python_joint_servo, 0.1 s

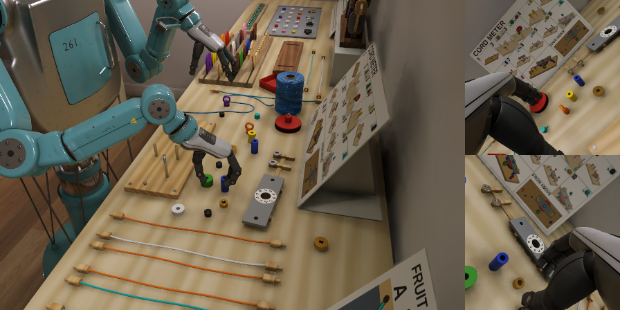R joints 40 25 -33 96 28 -75 19, 562 -179 83, -1 -1 -100, 97 26 -1, 39, tips 15 20 125, 21 74 126, 4 74 125. L joints 25 -4 -17 132 -10 -115 11, 437 142 181, 0 0 -100, -100 0 0, 96, tips 15 12 123, 21 -106 124, 4 -106 125. Torso joints 325. Base. Camera 814 -808 643, -26 77 -59, 95 31 -1
right.servo_j([0.694, 0.445, -0.573, 1.675, 0.482, -1.317, 0.329])
right.gripper.move(0.039)
right.move_thumb(0.015, 0.020, 0.125)
right.move_index(0.021, 0.074, 0.126)
right.move_middle(0.004, 0.074, 0.125)
left.servo_j([0.431, -0.069, -0.297, 2.307, -0.174, -2.005, 0.188])
left.gripper.move(0.096)
left.move_thumb(0.015, 0.012, 0.123)
left.move_index(0.021, -0.106, 0.124)
left.move_middle(0.004, -0.106, 0.125)
torso.move(0.325)
base.move(0.000, 0.000, 0.000)

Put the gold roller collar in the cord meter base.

right.servo_j([0.704, 0.426, -0.587, 1.587, 0.497, -1.237, 0.270])
right.gripper.move(0.031)
right.move_thumb(0.015, 0.027, 0.123)
right.move_index(0.021, 0.068, 0.125)
right.move_middle(0.004, 0.070, 0.124)
